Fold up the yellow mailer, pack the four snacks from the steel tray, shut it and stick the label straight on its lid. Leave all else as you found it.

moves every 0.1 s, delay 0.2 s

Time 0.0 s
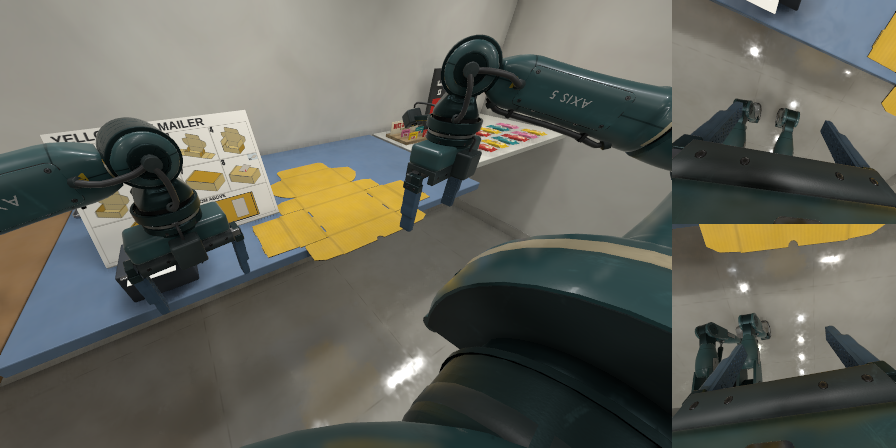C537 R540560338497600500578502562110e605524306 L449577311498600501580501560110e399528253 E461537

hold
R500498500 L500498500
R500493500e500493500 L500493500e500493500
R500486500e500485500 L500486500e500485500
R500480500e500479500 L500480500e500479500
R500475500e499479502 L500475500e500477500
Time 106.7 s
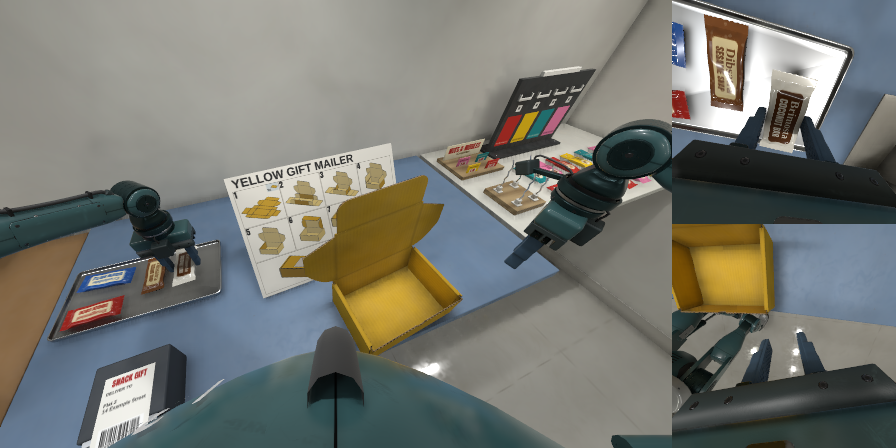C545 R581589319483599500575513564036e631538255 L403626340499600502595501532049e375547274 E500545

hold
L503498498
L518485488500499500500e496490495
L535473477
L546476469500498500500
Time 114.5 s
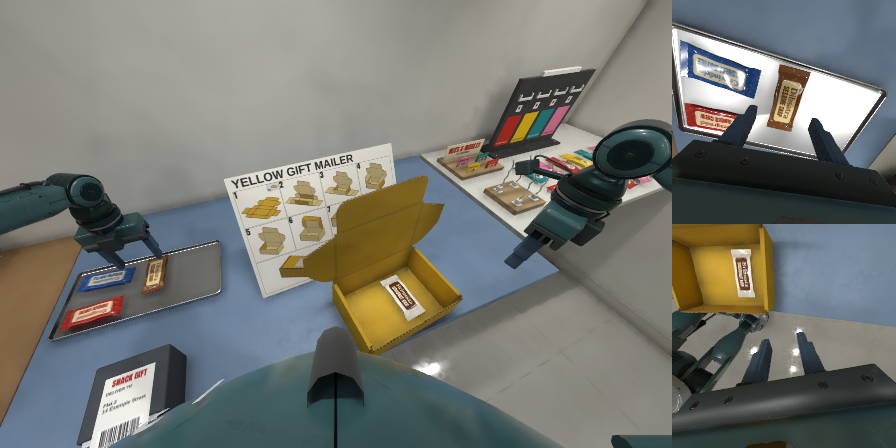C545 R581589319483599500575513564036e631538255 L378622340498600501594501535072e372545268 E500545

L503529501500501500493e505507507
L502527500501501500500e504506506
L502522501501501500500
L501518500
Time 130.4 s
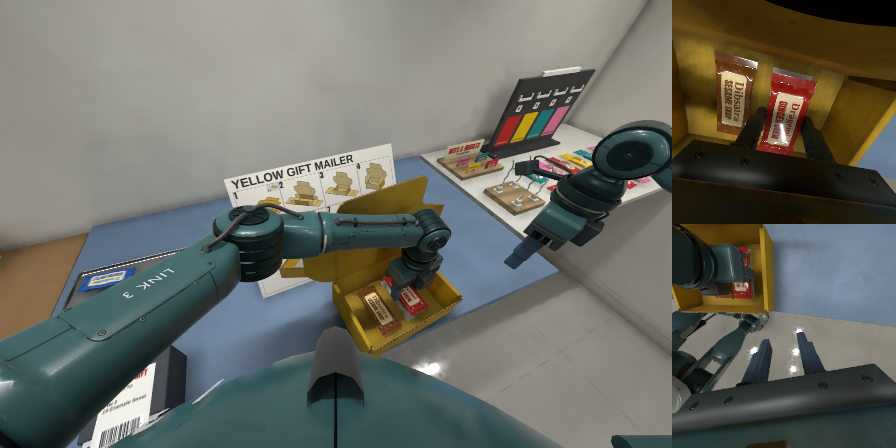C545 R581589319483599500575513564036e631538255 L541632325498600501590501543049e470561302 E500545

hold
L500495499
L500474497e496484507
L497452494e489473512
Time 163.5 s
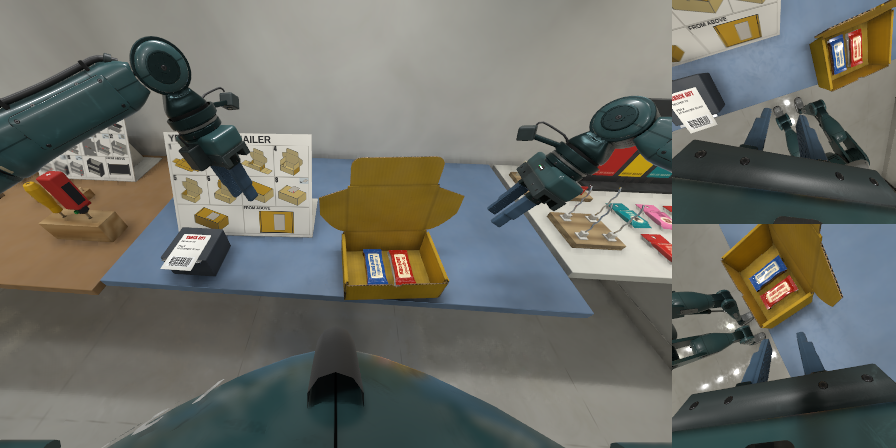C545 R579584344452588502528513595036e627539266 L459572341526597502577481439036e389539291 E500545

R502498536506489506500 L549514533511541499500
R502500535505489507500 L549516533511540499500
R502499533505489506500 L546514531510538499500
R500500521503493504500 L529509520506524500500
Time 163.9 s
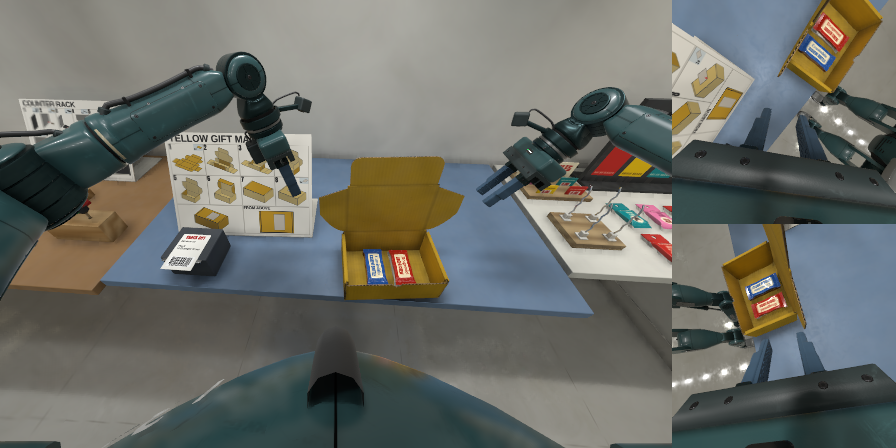C545 R580583359443582499510508599036e619541280 L479578355528596500527492404036e409540304 E500545

R500500507 L509503507503508500500
hold
hold
hold
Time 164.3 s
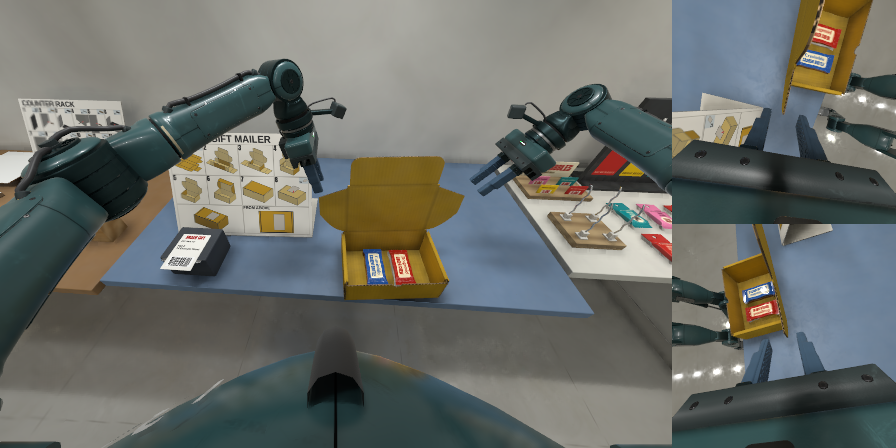C545 R579583366439579497501505600036e610542290 L489581361528596499498500400036e425541310 E500545

hold
hold
L499500501
hold
hold
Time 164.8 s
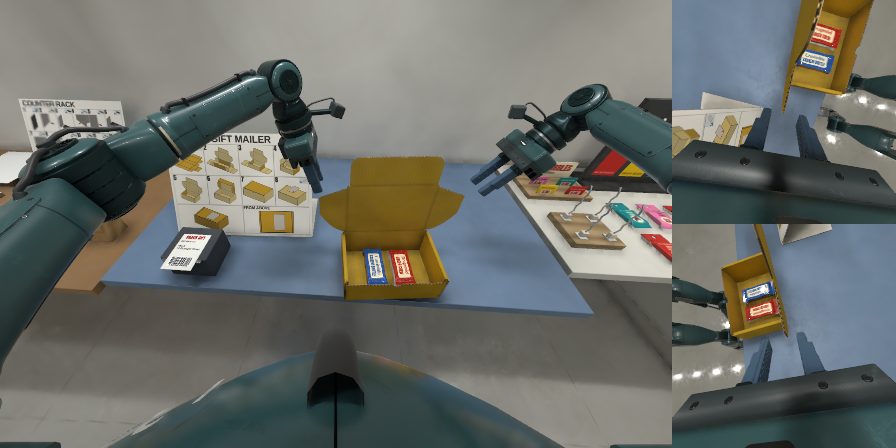C545 R580583366439580497501505600036e610542290 L489581361528596500498500400036e424541310 E500545

hold
R491512501500501500500 L505514501500499500500
R484523501500502500492 L509526501500498500492
R484522501 L508526501
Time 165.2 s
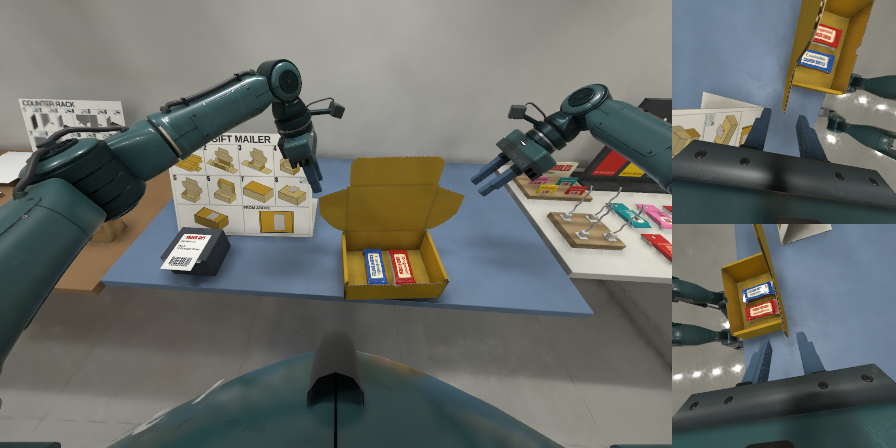C545 R580583366439580497501505600036e610542290 L488581362528596500499500400036e424541310 E500545

R489514500500501500488 L504517501500499500484
R491510500 L503513500
R493509500 L503512500
R496506500 L502507500
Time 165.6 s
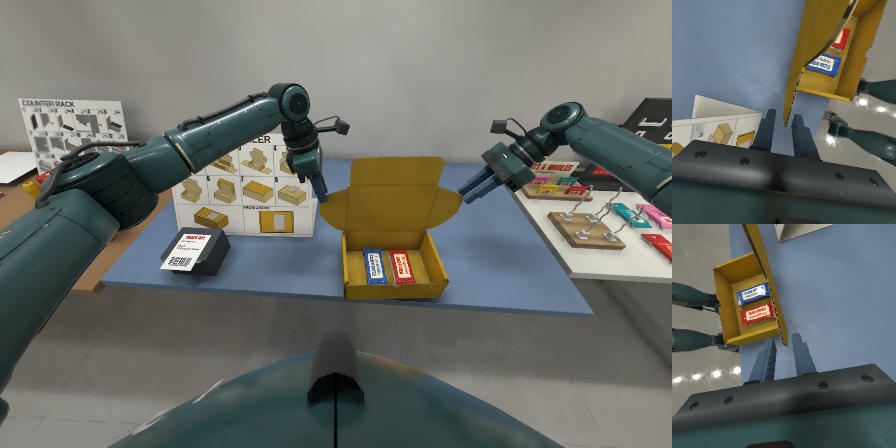C545 R574591366440580498503505600020e610546289 L491591362528596500501500400020e426546310 E500545

R498502500
hold
R500500500500500500480 L500500500500500500480
hold
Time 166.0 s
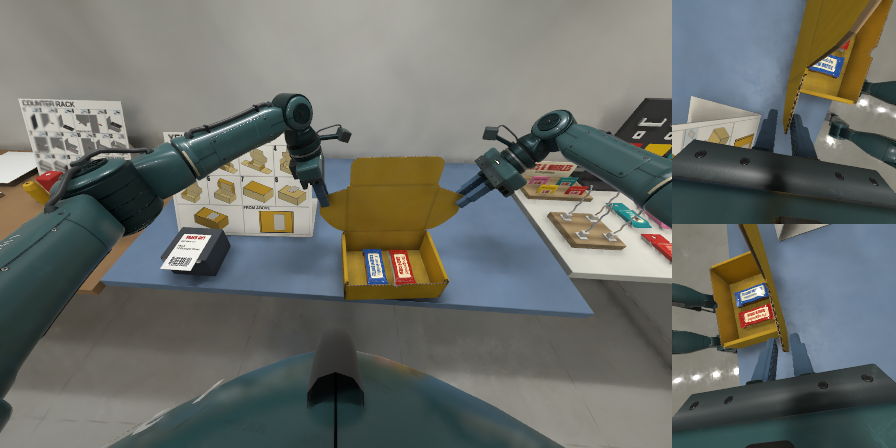C545 R572594366440580498503505600020e610547289 L492594362528596500501500400019e427548310 E500545

hold
hold
hold
hold
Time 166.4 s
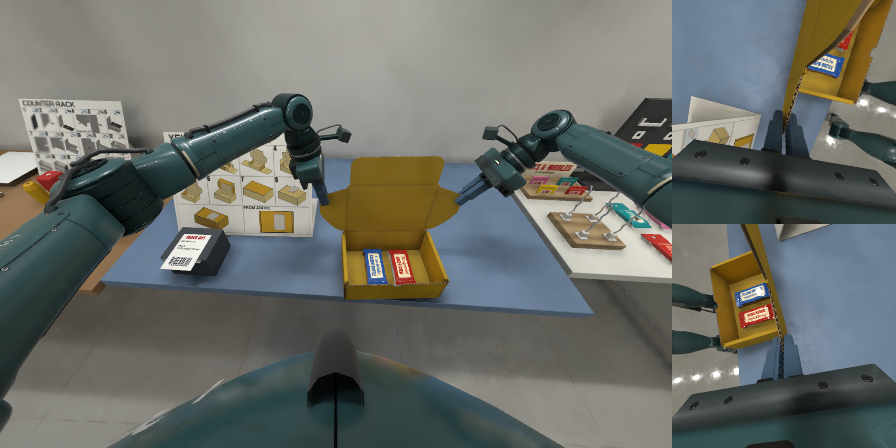C545 R572594366440580498503505600003e610547289 L492594362528596500501500400003e427548310 E500545

R500500500500501500500 L500500500500499500500
R499499497500507500500e511495488 L500500497500492500500
R499499493500515499500 L501500494500486500500e490500498
R498499491500519499500 L501500491500482500500e487499497
R498500491500519500500 L502500491500482500500e490499498
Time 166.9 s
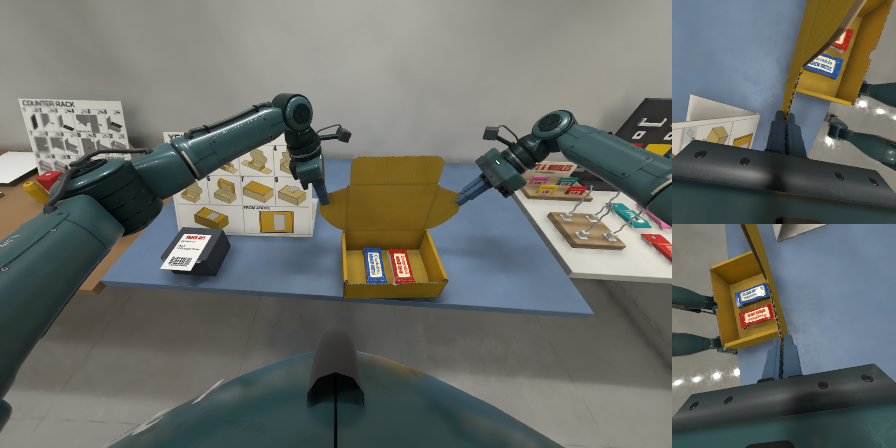C545 R572593366440580501508505600002e612546287 L492594361528596501505499400002e426548309 E500545

R497500491500518500500 L503500492500482500500
R497499491500519500500 L504500492500482500500
R496499492500519499500 L504500492499482500500
R495499492500519499500 L504500492499482500500
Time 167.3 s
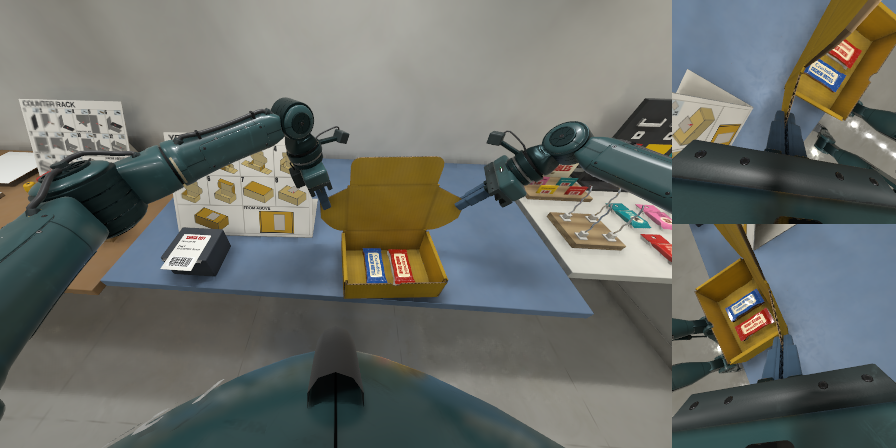C545 R571594362443580518535504594002e620545277 L493594358526596509531500405002e422548308 E500545

R494499493499518500500 L504500493500482500500
R494500493499518500500 L505500493500482501500
R494500493500519500500 L506500494500482501500
R493500493500519500500 L506500493500482500500
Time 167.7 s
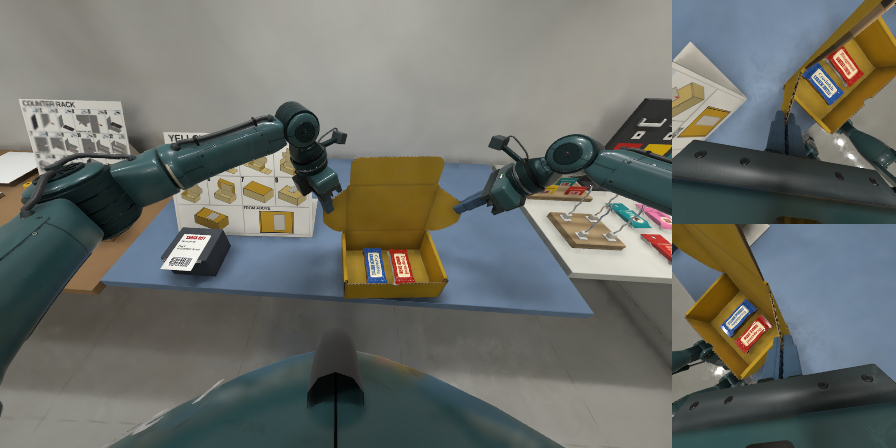C545 R570593359451580533560504580002e625543269 L495594355523596515555500416002e420548308 E500545

R492499494500519500500 L506500494500482500500e505496502
R492500495499519500500 L507500495499482500500
R492500495499519500500 L508500495499482501500
R492500496500519500500 L508500495500482501500
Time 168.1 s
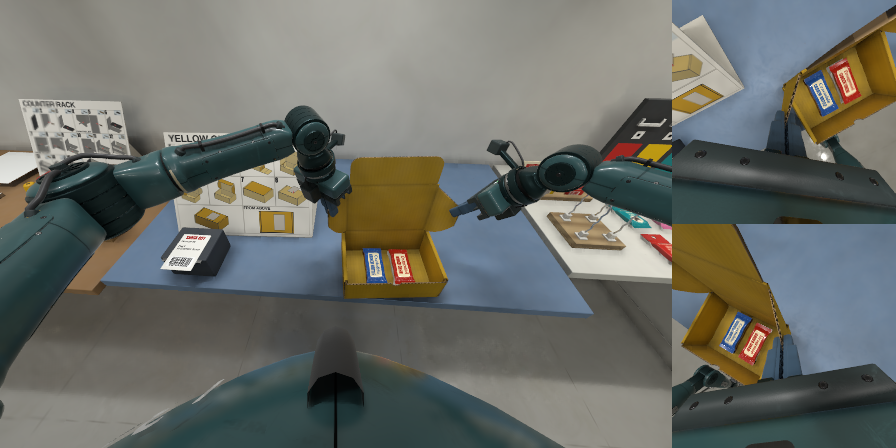C545 R568593356462581546580503560002e627542266 L498594353517596521575501434002e421548308 E500545

R491500496500519500500 L508500495500482500500
R491500496500518500500 L508500496500482500500
R491500497500518500500 L509500497500482500500
R491500498500519500500 L509500498500482500500
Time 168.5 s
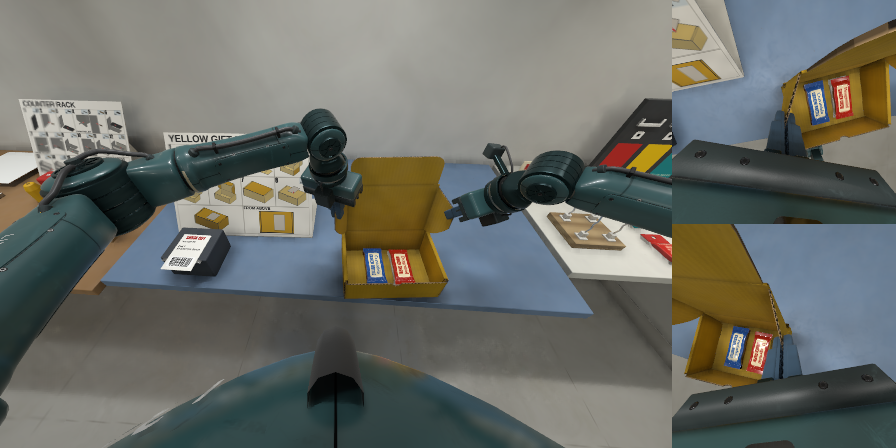C545 R565593354477581555593502536002e626542268 L502594351510596524590501456002e426547309 E500545

R490500499500519500500 L508500498500482500500
R491501498501517500500e489501518 L508500499500482500500
R495505493507510501500e499503502 L509501499500483500500
R499508488514504501500 L508501498501484500500
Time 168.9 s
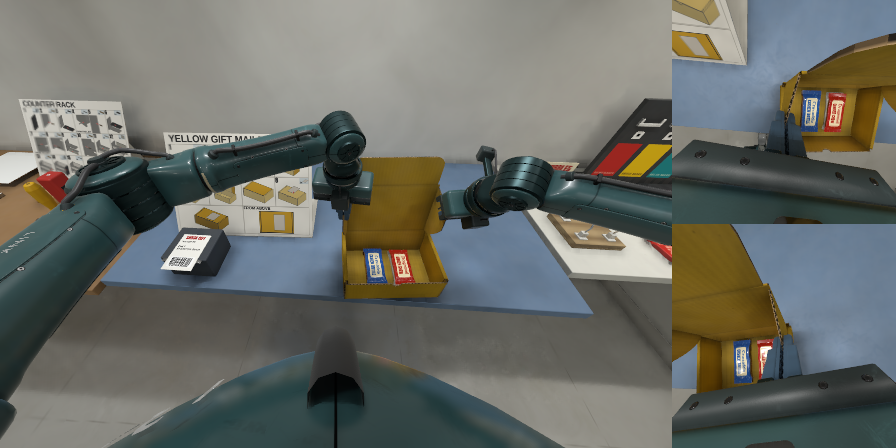C545 R562593352494580559600502508002e622544275 L505594350503596526598502483002e432547310 E500545

R501512485517500501500 L506504493507489500500e503500500
R500514486517499500500 L503507489513496500500e493501499
R500516487516500500500 L500509486515500500500e491503499
R500517487515500500500 L500510486515500500500
